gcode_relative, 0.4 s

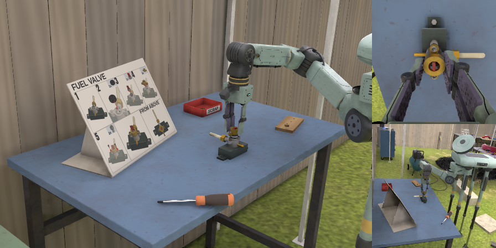R 558 246 96, 0 0 -100, 99 12 0, 32. Base. Camera -384 1311 631, 70 -63 -35, -66 -75 3

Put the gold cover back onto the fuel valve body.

G91 G1 X0.1 Y0.2 Z-3.9 A0.0 B0.0 C0.0 S0.0
